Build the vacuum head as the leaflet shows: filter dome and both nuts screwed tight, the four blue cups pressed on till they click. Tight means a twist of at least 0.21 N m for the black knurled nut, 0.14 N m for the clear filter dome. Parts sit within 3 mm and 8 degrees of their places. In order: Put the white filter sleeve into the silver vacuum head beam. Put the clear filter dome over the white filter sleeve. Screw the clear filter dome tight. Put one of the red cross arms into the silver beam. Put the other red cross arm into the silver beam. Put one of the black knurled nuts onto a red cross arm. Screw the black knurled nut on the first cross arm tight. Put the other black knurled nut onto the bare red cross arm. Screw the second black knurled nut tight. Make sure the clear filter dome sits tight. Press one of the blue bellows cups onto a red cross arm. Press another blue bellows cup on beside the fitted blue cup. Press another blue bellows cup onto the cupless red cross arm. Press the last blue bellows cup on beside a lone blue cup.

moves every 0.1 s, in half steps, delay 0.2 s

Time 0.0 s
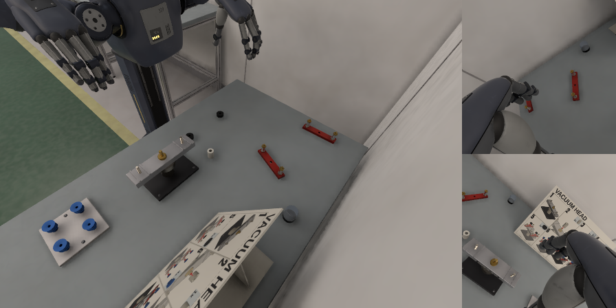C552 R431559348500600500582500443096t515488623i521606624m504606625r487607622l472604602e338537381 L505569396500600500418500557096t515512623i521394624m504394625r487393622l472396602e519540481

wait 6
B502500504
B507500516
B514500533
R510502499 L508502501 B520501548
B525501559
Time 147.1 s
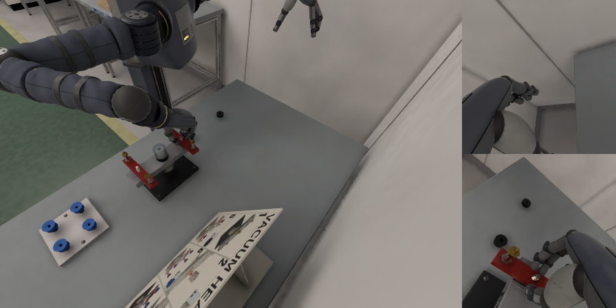C552 R468619357500600499565500576019t516529624i524563625m507563625r490542556l478541551e379568359 L553568429500600500403500523096t515512623i521394624m504394625r487393622l472396602e535540513

R500502502
R500502502
R500502500
R500502500
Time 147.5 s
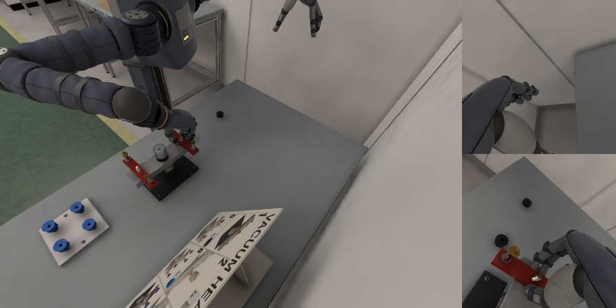C552 R468620358500600499565500576019t516529624i524563625m507563625r490542556l478541551e379568359 L553568429500600500403500523096t515512623i521394624m504394625r487393622l472396602e535540513

R500504500
R500498500
hold
hold
hold
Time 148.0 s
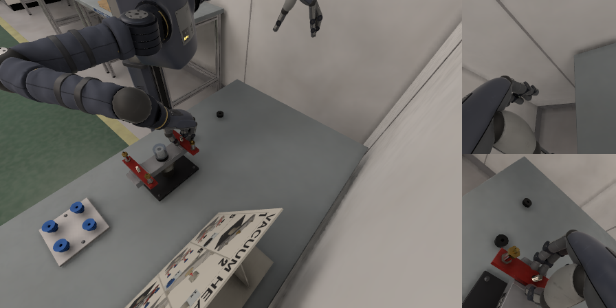C552 R468620357500600499565500576019t516529624i524563625m507563625r490542556l478541551e379568359 L553568429500600500403500523096t515512623i521394624m504394625r487393622l472396602e535540513

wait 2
R500500500t500509498i499495499m499495498
Rt500501500i500499500m500499500
Rt500499500i500501500m500501500
Rt500498500i500503500m500503500
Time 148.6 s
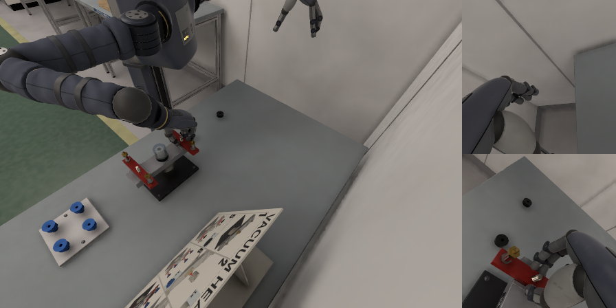C552 R468620357500600499565500576020t515528625i523563626m506563625r490542556l478541551e379568359 L553568429500600500403500523096t515512623i521394624m504394625r487393622l472396602e535540513

Rt500497500i500505500m500504500
R500500500t500494500i500507500m500508500r500499502l500499501
Rt500495500i500506500r500499504l500499503
Rt500498500r500499507
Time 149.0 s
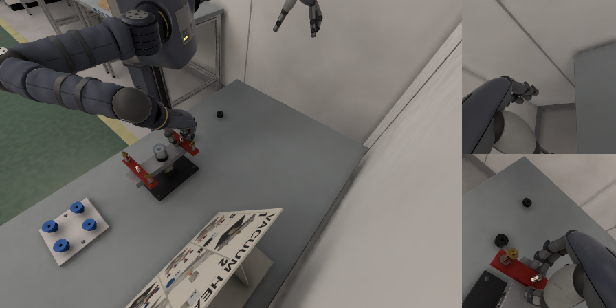C552 R468620357500600499565500576029t515524625i523568626m506567626r490542556l478541551e379568359 L553568429500600500403500523096t515512623i521394624m504394625r487393622l472396602e535540513

Rr500499506l501499505
hold
Rr500499503
Rr500500502l500500502
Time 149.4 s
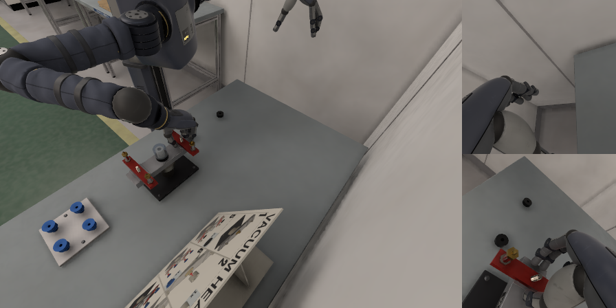C552 R468620357500600499565500576035t515522625i523571625m506572626r490540563l478540556e379568359 L553568429500600500403500523096t515512623i521394624m504394625r487393622l472396602e535540513

Rr500500502
Rl500500502
hold
R500496500
R502486498
R502474498
R500466500500498500500
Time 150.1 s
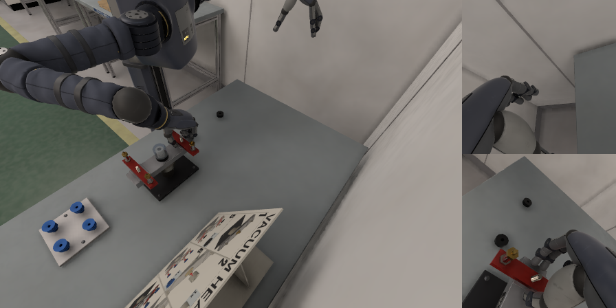C552 R468619357500600499565500576035t515522625i523571625m506572626r490540566l478539559e379568359 L553568429500600500403500523096t515512623i521394624m504394625r487393622l472396602e535540513

R500454500
R500442498500498500500
R500442502502494500500t500499500i500502500m500501500
R499458510502486500500
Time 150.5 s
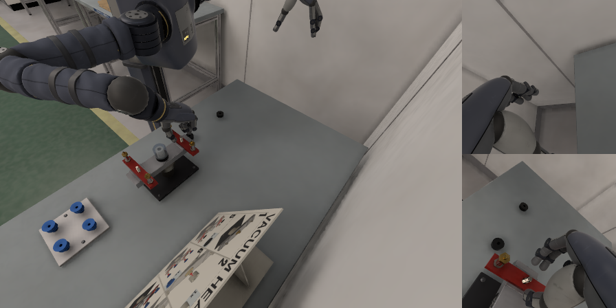C552 R468610357501600499565500576035t515522625i523571625m506572626r490540566l478539559e380568359 L553568429500600500403500523096t515512623i521394624m504394625r487393622l472396602e535540513

R501476516500478500500t500493500i500507500m500507500
R501490518500472502500t500487500i500513500m500513500
R500498522500470502500
R498502522500468500500
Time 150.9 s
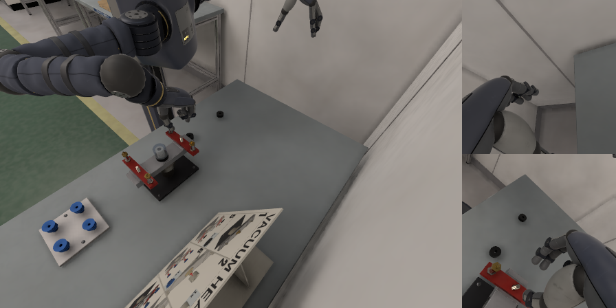C552 R468602359501600500554500584043t515518625i523576626m506576626r490540566l478539559e384568356 L553568429500600500403500523096t515512623i521394624m504394625r487393622l472396602e535540513

R498502522500468500500
R500502522500468500500
R500502522500468500500
R498502524500468500500
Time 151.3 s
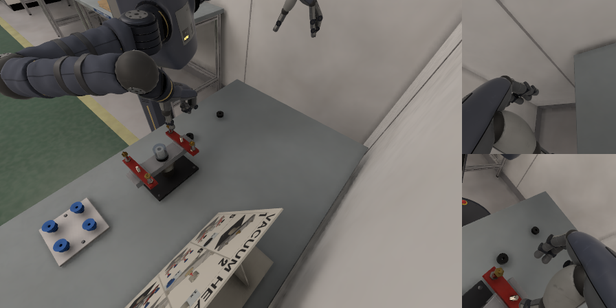C552 R468602364501600499533500594062t515509625i524585626m506585626r490540566l478539559e388568352 L553568429500600500403500523096t515512623i521394624m504394625r487393622l472396602e535540513

R498500524500468500500
R498500522500466502500
R500500520500468502500
R502502520500468500500
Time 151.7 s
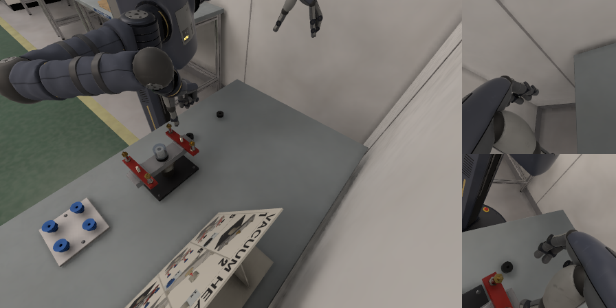C552 R467603369501600499509500600062t515508625i524586626m506585626r490540566l478539559e394568349 L553568429500600500403500523096t515512623i521394624m504394625r487393622l472396602e535540513

R500502522500468500500
R498500522500468500500
R500498524500468500500
R498500524500468500500
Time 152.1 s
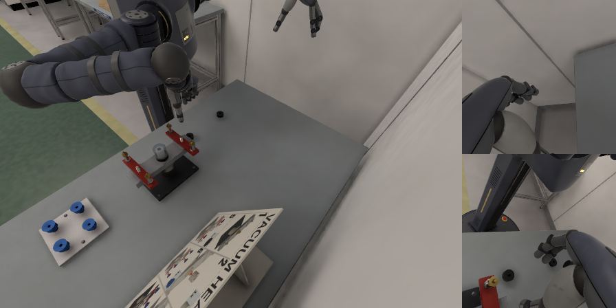C552 R468603373500600499484501599062t515508625i524586626m506585626r490540566l478539559e400569345 L553568429500600500403500523096t515512623i521394624m504394625r487393622l472396602e535540513

R498502522500468500500
R500504522500468500500
R500504522500468502500
R501508518500468502500
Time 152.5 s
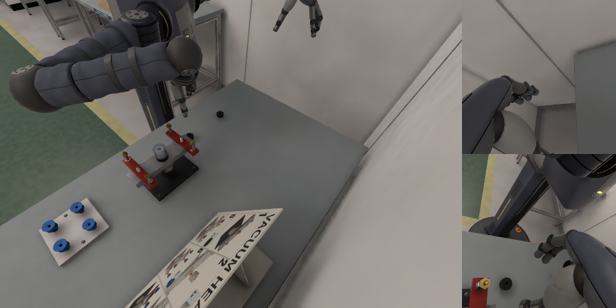C552 R467603378501600499460501592062t515508625i524586626m506585626r490540566l478539559e407569343 L553568429500600500403500523096t515512623i521394624m504394625r487393622l472396602e535540513

R503520514500476500500
R501538510500488500500
R499552508
R498558504
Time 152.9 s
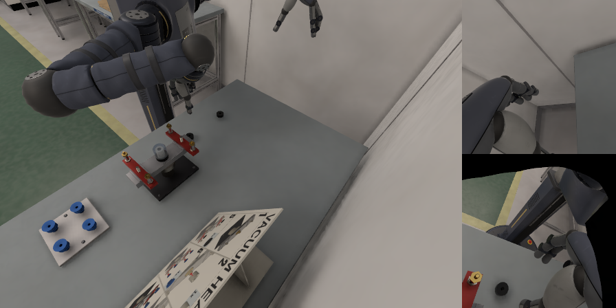C552 R468607382500600499442501582062t515508625i524586626m506585626r490540566l478539559e412569341 L553568429500600500403500523096t515512623i521394624m504394625r487393622l472396602e535540513

R498556502
R500550500
R500540498
R500528498
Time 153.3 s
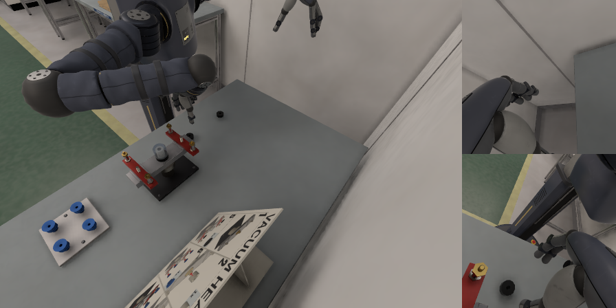C552 R468619383500600499442500581062t515508625i524586626m506585626r490540566l478539559e412569341 L553568429500600500403500523096t515512623i521394624m504394625r487393622l472396602e535540513

R500518498
hold
hold
hold
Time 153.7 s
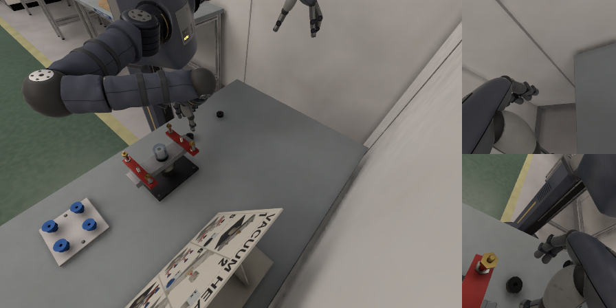C552 R468625382500600500442501581062t515508625i524586626m506585626r490540566l478539559e412569341 L553568429500600500403500523096t515512623i521394624m504394625r487393622l472396602e535540513

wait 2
Rt500498500i500503500m500496499
Rt500492501i497509501m499479490
Rt500485500i494515500m499465473
Rt500483499i494514499m500465457
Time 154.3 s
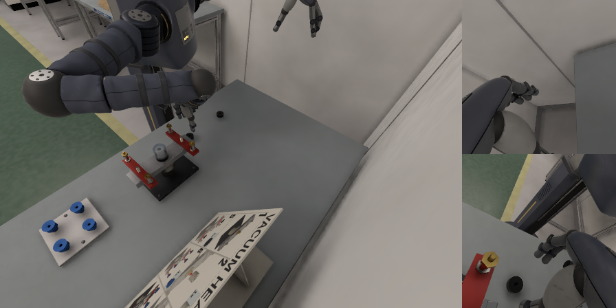C552 R468625382500600499442501581063t515506625i523589626m506579623r490540566l478539559e412569341 L553568429500600500403500523096t515512623i521394624m504394625r487393622l472396602e535540513

Rt500487498i498510498m499479464
Ri498507497
Ri497503498m501498493
Rm500500494
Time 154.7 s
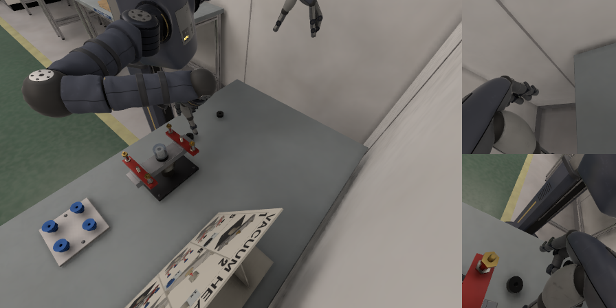C552 R468625382500600499442501581071t515488623i519604625m506544580r490540566l478539559e412569341 L553568429500600500403500523096t515512623i521394624m504394625r487393622l472396602e535540513

hold
Rm500500497
hold
hold
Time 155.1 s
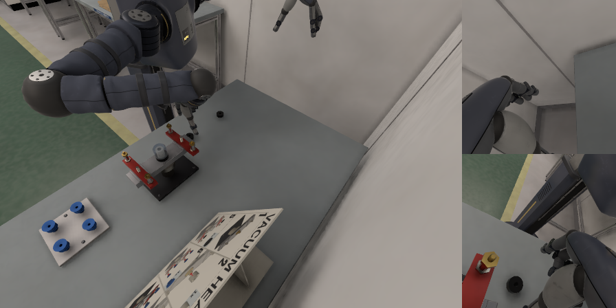C552 R468625382500600499442501581070t515487623i516601625m506543574r490540566l478539559e412569341 L553568429500600500403500523096t515512623i521394624m504394625r487393622l472396602e535540513

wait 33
R500502500t500510502i500494500
R500506500t500516502i500489500
R500510502
R498510502i500489500
R498510502i500487500
R498510500t500501498
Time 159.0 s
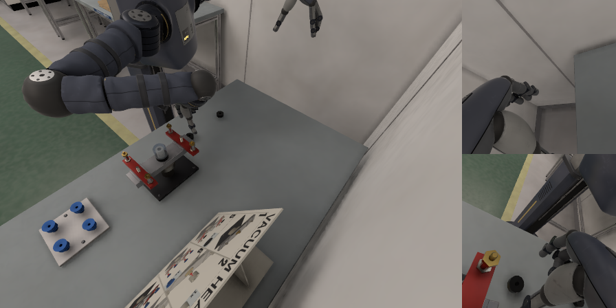C552 R468626382500600499442501581049t515503627i516591625m506543574r490540566l478539559e412569341 L553568429500600500403500523096t515512623i521394624m504394625r487393622l472396602e535540513

R500510500t500507499i500496500
R500510500t500510500i500497500
R498510500t500502500i500499500
R498510502t500503500i500492499m500500499r500500499
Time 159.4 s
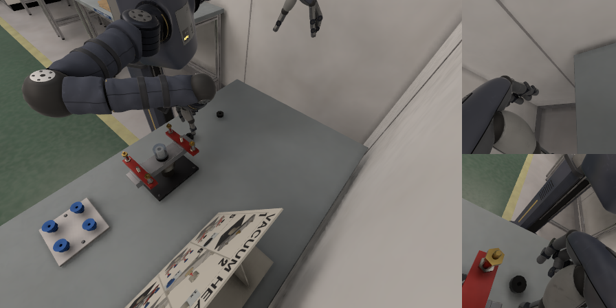C552 R467629382500600499442501581039t515508624i516580625m506543574r490540566l478539559e412569341 L553568429500600500403500523096t515512623i521394624m504394625r487393622l472396602e535540513

R500510502t500503500i500499500m501500500r500500501
R502510500r500500501
R502508500t499500500
R500508500t500502500
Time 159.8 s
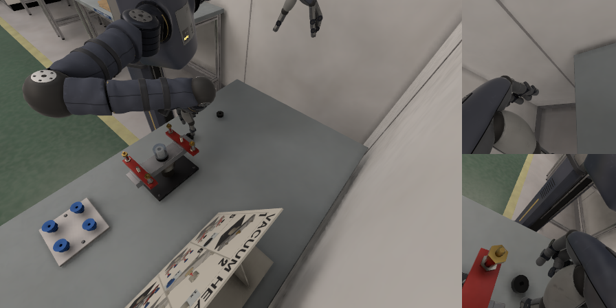C552 R467631383500600499442501581031t515513625i516575625m506543574r490540566l478539559e412569341 L553568429500600500403500523096t515512623i521394624m504394625r487393622l472396602e535540513

R500510500m499500500
R500510502r500500499
R500510502
R500510500
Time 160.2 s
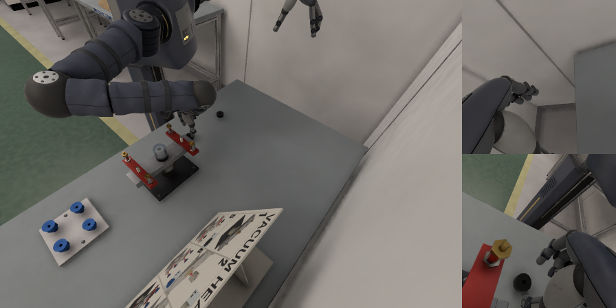C552 R467633383500600499442501581030t515515625i516577625m506543574r490540567l478539559e413570341 L553568429500600500403500523096t515512623i521394624m504394625r487393622l472396602e535540513

R500510500
R500510500
R500512500
R500510502
